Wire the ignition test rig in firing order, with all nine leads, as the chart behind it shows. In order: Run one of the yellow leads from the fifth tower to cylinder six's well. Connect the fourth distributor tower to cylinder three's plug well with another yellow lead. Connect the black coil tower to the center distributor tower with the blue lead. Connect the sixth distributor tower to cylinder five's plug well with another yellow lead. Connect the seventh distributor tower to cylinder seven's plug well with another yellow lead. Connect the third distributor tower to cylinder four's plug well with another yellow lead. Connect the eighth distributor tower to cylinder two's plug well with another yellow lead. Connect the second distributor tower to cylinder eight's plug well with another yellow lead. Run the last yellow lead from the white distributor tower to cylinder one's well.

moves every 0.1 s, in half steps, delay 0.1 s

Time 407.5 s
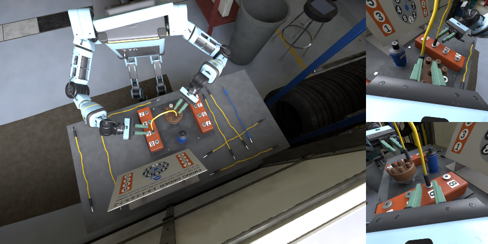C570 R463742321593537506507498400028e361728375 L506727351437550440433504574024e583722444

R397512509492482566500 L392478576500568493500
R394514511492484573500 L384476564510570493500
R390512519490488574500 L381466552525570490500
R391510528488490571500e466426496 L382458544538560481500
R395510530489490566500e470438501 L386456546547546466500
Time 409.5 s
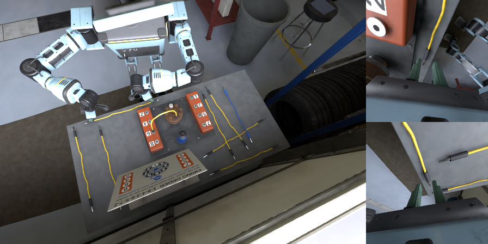C570 R378754343464593488532500405028e329697384 L469754379522597510459500591029e532693387

R492522496500496500500 L502520499493500514500
R484542491501492497500 L503540501488502525500
R482550491501492497500 L507546503492502520500
R480548492500496500500 L505542504
R484542494 L504534502
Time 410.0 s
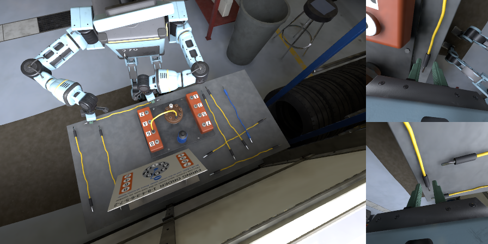C570 R375764341466593487536500407028e328700386 L470763379510599504459500591029e540699390

R488530496500500500472e499504503 L503524501500500500472
R494516499
L500504500
hold
R504500499502500496500 L500504500501498502500
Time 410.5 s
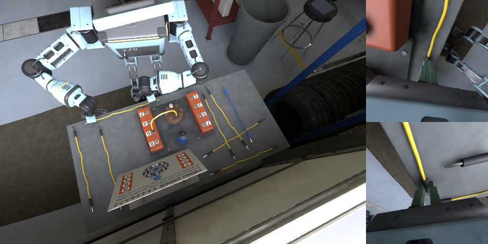C570 R373768341466593487536500407014e327701387 L470765379509599504460500591000e540700390

R519484499510498483500 L497480492501494512500
R537468501518496466500 L492454484499492527500
R555460506524494450500 L491440477496490541500
R570460511527492436500 L494440473498488550500
R577458513527492429500 L496442469496488551500
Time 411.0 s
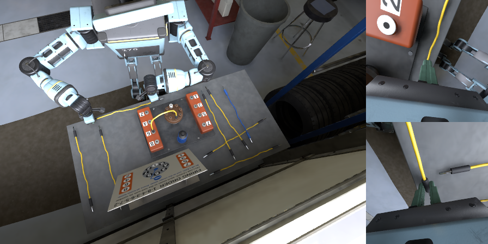C570 R385760342501600503541502409014e325699389 L469754374481598503454489588000e553700397

R575454514524494425500 L498444468494490552500
R571452519522496425500 L500446471493492553500
R567450527520500426500e479512526 L506448474493492553500
R561450533520504426500 L513450477490494553500e556526561
R555452535522510425500 L516452477485496553500
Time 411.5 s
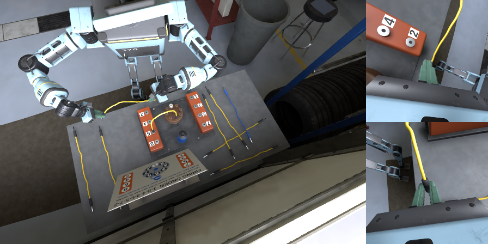C570 R404747348563575521541491409014e319703396 L470739367437577493457472586000e569707411

R558456536524516425500 L523456477484494554500
R570460535527522429500 L531460479483492553500
R591470530529532437500 L542464476479490548500
R611482524533538446500 L548468475479488543500
R622490523534536458500e524560496 L549474476480486535500
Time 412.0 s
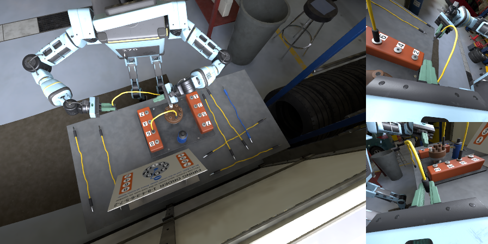C570 R425738356598519511512497401014e317714403 L479728360411538477464470588000e579717430

R626492526535536466500e537566487 L548478482484486526500
R627488527535536474500e548572482 L546480486485488520500
R626482526533534478500 L545484489487490516500
R624472522534536482500 L549486491487490513500
R619464518535538484500 L553488493486490512500
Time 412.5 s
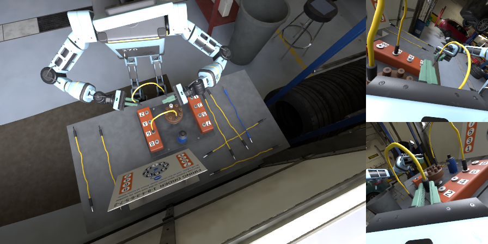C570 R459733361598496480482529406014e332733397 L492723356409517462459475588000e582722442

R615458513534540489500 L563492496487490509500
R613458506533540495500e639562459 L572494499487488506500
R613464491525540505500 L585502505488488501500
R614472476516538520500 L596512510489488495500
R617478462503534537500 L602520515490486490500
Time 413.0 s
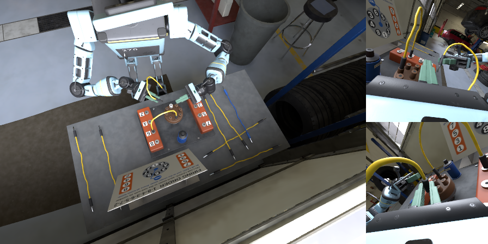C570 R490724359584506445450548428014e371745384 L514722357413510451450484585000e586722457

R614486454493528551500 L600526519492488484500e520456559
R602490450486524558500 L592534522494490480500
R586492449482520563500 L581538523497492478500
R557504459486514551500 L556544518499496481500
R530514473491508533500 L531544510500498486500
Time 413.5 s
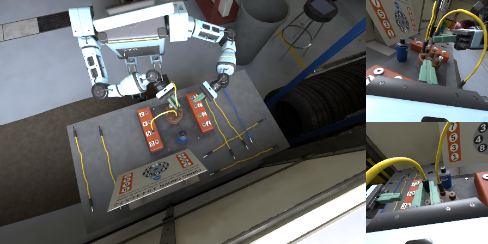C570 R514722346559535427421508439014e408723373 L537732362421521443441498581000e590711470

R512514485495504518500 L512530504
R504504495 L503510501
hold
hold
L500500500
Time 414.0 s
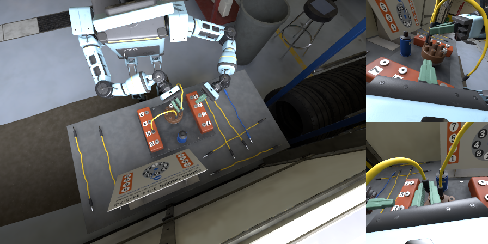C570 R516724344555538425420500441014e411721373 L539736363422524443441500581000e590711470

hold
hold
hold
L483482500482496512534
R502500499 L469464504468494524500
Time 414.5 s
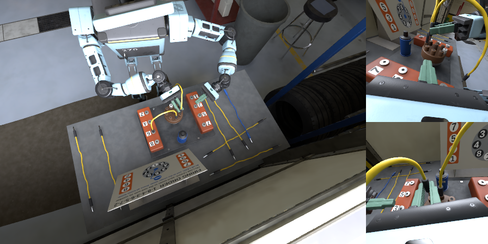C570 R516724344555538425420500441014e411721373 L537734363421518441440502580002e590713471

L478460532470502520500e492520534
L492460559477510513500e499490544
R501498502501500502500 L495460571481514508500e494496552
L495474585492524498500e492498552
R500498500 L494494601505534487500e488502554
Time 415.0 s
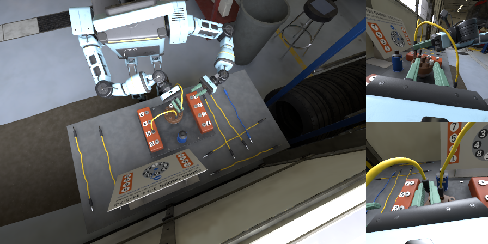C570 R516724344555538426420500441014e412720373 L534724378415499448448511585034e588714483

R499500498 L489516609520534479500e482512556
L476552603531518474500e471524571
L456580588536498475500
L433584562537480487500
L423574533534476496500
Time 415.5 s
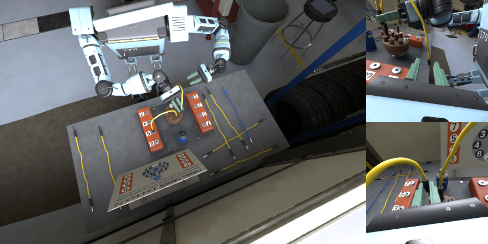C570 R516724344555538426420500441014e412720373 L524738403413526458455495589034e580717502

R501502502 L433558502527486504500
L449546482520496508500
R502504499499500498500 L456544474518500512500
L463538477516500509500
L475532481513500501500
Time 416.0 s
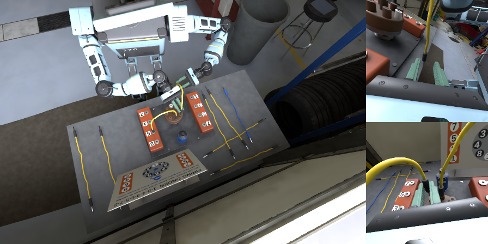C570 R516725344555538425420500441014e412721373 L509752400414529458451475583034e586714491

R501500502 L487522487508502497500
hold
hold
hold
L496502498
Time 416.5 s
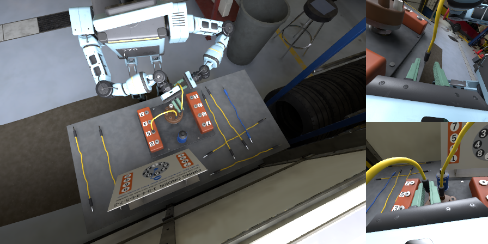C570 R516725344555537425420500441014e412721373 L508754398414531460451472583034e587713486

L480508492
L462516483502500499500e495536475
L457516479e490546471
L462514480e491540472
L475510485500500500466
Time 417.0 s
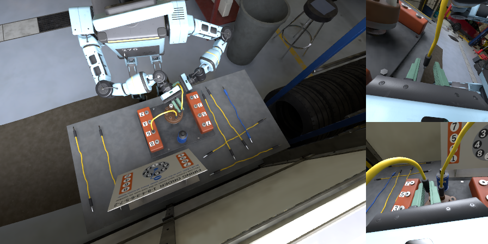C570 R516725344555537425420500441014e412721373 L499758394414532460451472583034e586722480

hold
R500498500 L497500499
hold
hold
hold
R499500503494494499500 L496486515501508502500
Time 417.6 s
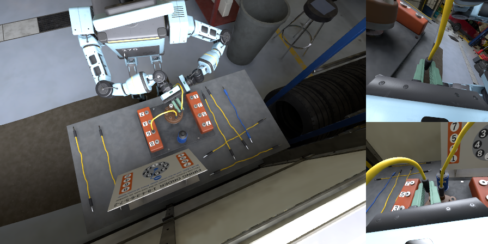C570 R516724344555537425420500441014e412721373 L497758393414532460451472583014e585723478

R496498508487486499500 L487460538505524504500
R491498511482482498500 L488444554506544501500
R492498513482480498500 L502442564503562493500
R493498512486482500500 L533448538493566483500
R494498509492488503500 L570456489480554467500
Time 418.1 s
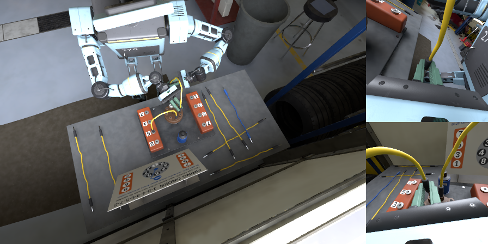C570 R515724347566527430429492430014e403722371 L497747405407535494483471594014e588719473

R495498506501494504500 L589462442467534459500
R496498505505498504500 L590464408463514460500
R499498503509502503500 L579462388459498465500
R503500501514504503500 L565462379456484474500
R504502499520508501500 L555468371452470487500
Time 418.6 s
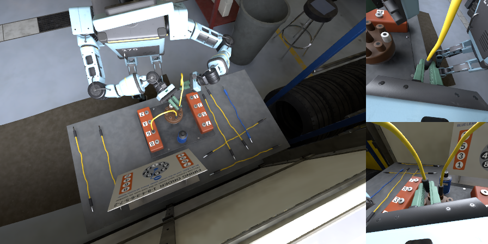C570 R514723348567531433431492428014e403720370 L519736385423564494496504600014e587720457

R507502496527512496500 L548480371450454500500
R508502494523516494500 L550488399460442513500
R509500492512516497500 L559492445485434525500
R505498489503514501500 L565492485507434532500
R504494488494510502500 L554492509522440533500e524418571
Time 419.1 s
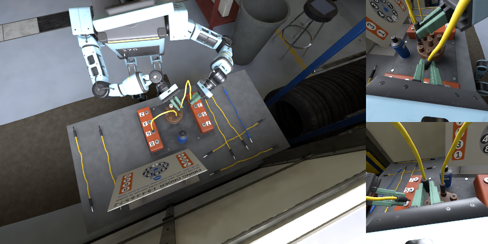C570 R516724346560541431423506437014e410719372 L533732361436551443449527582014e589716467

R502496489489506502500 L537500516526454531500e519410550
R499504491489504502500 L521518513522468521500e511434527
R498508494494502502500 L508526509513480513500e503474515
R501506497 L502514503506490505500
L501504502
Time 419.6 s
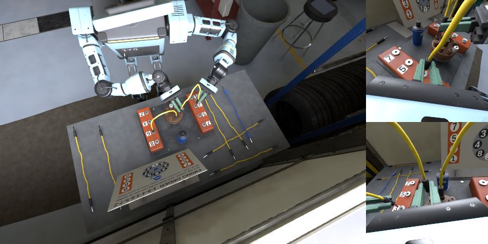C570 R516724344555538426420500440014e411719373 L540735364446550432422500562014e591703475

hold
hold
R498504501497500499500 L496508498505502497500
R498510504496500498500 L494516495508502494500e502500482
R497512502496500498500 L497514495505500494500
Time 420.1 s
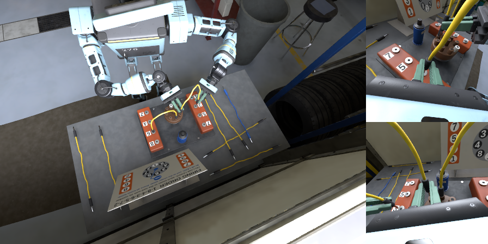C570 R516725344556537425420500440014e411720373 L540736363447553434422500563014e592702473

R498510501 L499514498
R501514502 L498516501
R503522501 L500524500
R500532500501500502500 L502534499502500499500
R498544501504500502500 L503544501503500498500
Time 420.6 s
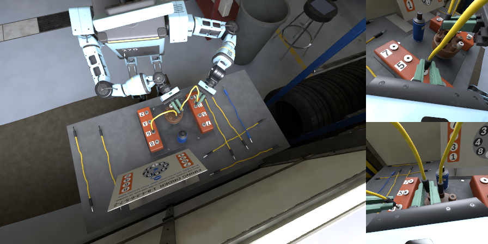C570 R516730344556535425420500440014e410723374 L539741363448554434422500563014e591706472

R499554503505500504500 L503550501505500497500
R499560503506500505500 L501558502507500496500
R499552503509500506500 L501552502509500496500
R499542503
R501534502 L501532502508500497500
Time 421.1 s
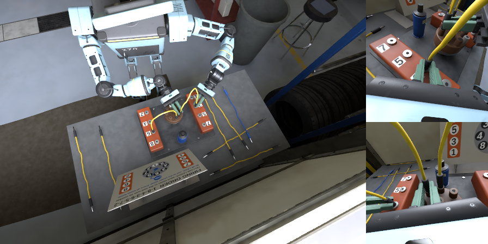C570 R516735345556533424420500441014e410726375 L539746363448554434422501562014e590710472

R501526502509500506500 L501524502506500498500
R501512502505500504500 L500512500504500499500
R499498503504500502500 L500502500503500501500
R499496503 L500500500
R499496503501498502500
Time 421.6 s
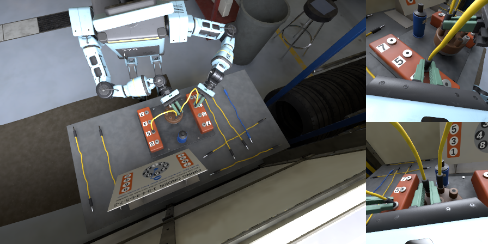C570 R516735344555535424419500441014e410725374 L539746363448554434422500562014e591708473

hold
hold
R499496503500500500515 L500500500500500500515
R499496503500500500509
hold
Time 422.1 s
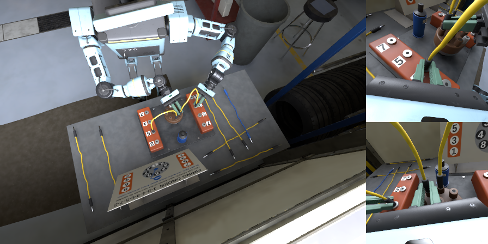C570 R516735344556535425420500440020e410725374 L539746363448554434422500562027e591708472

L500500500
R497498502 L502498503503502501500
R480486516496500498500 L515490519510504500500
R460470530487498495500 L522480536519506504500
R443454519465490485500 L502478549531512517500
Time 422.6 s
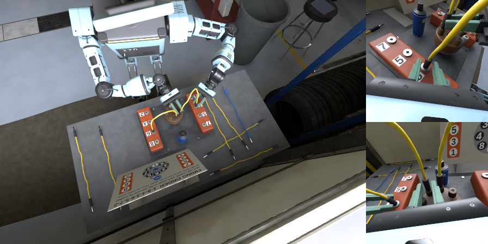C570 R513732347556533424420499440023e406725373 L542744366446557438423496564029e592700474

R436442505445480477505 L477484555539514532500
R440440504439468478500 L458488548539512539500
R446440513437458485500 L444488543534510542500
R453442520440452497500 L435490537529506539500
R456444520443448509500 L429492531525504534500
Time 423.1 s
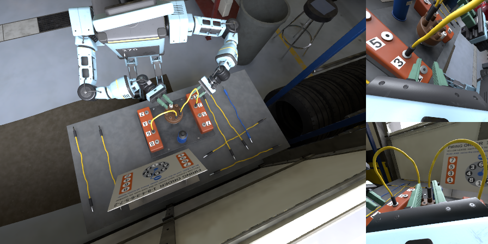C570 R497716351577486438437477426028e376723370 L533740378423553463438453563029e591704473

R456440510450446522500 L424494527525502529500
R454432497455448533500e405388495 L419498523523500523500
R454422485462454540500 L418496522520498518500
R455418477470460545500 L421496520519498514500
R458412473475464548500 L423496518518498509500
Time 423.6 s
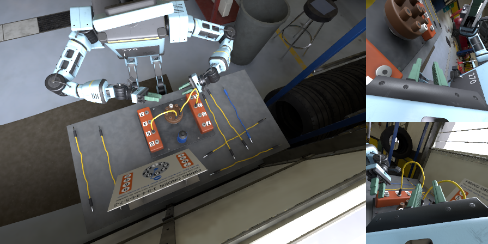C570 R485698351599495485485435425028e353695369 L511739385413541473451429550029e589714470

R463408470480468552500e497384507 L425496517519500506500
R468406466482474558500e523376509 L429498517519502504500
R473410467484482566500e551366511 L432502514521502498500
R480424470487492562500 L443506512518504495500
R486442476490498550500 L457506508515504494500
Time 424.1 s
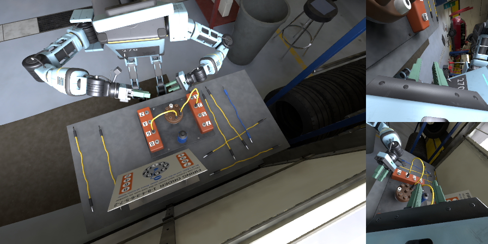C570 R476673342589545506539430440028e361662372 L491738390411543482454419536029e586723460

R493474483495502532500 L473508504511502495500
R497488492497502514500
hold
L500500500
hold
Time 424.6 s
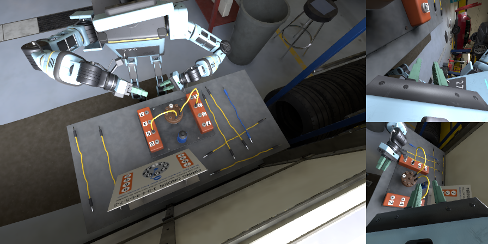C570 R475667340578562503552438442028e367655374 L487740390412546486452418532029e584726456

hold
hold
R501502497
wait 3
B501501502
B504504507
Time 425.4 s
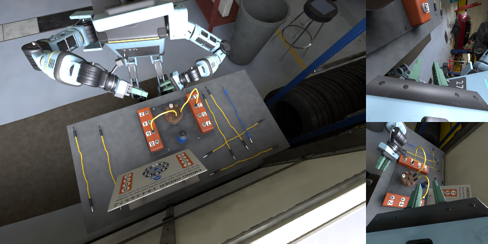C570 R475668339578562503552437442028e367655373 L487739390412546486452418532029e585726456

B507508515
B511513524
B515518532
B518523538
B520526545
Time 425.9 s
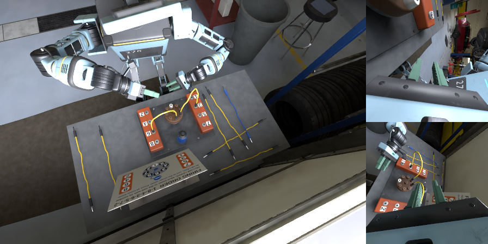C570 R493668338578562510557437447028e387655361 L501739390414546478449419528029e595726465

B523529551
B525532556
B527535560
B528537563
B528539565
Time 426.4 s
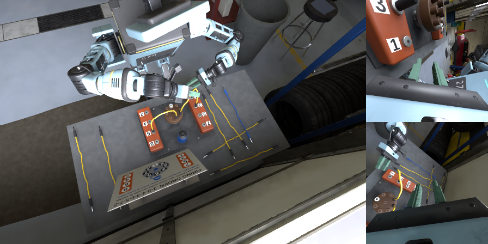C570 R540668342574562526567438459028e433655342 L537739394420546461444419517029e614726488

B529540567
B529539567
B529538566
B528537564
B527536562
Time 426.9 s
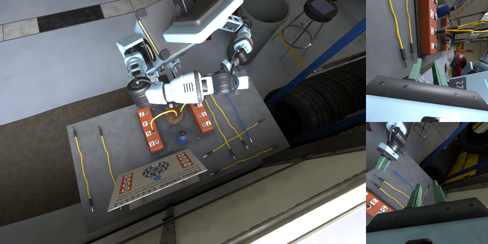C570 R595668359565562544575438478028e490655333 L579740409433546442442418502029e629726520

B526534559
B524531553
B521528548
B518524541
B516519534
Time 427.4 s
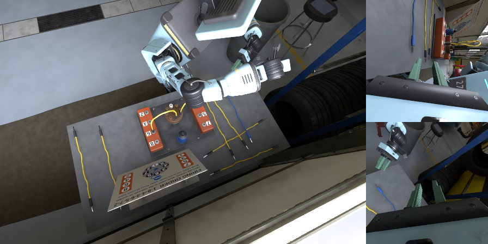C570 R635668384555562556578438493028e536655336 L609740430446546430443418490029e635726546

B513515528
B509511520
B505507512
hold
hold
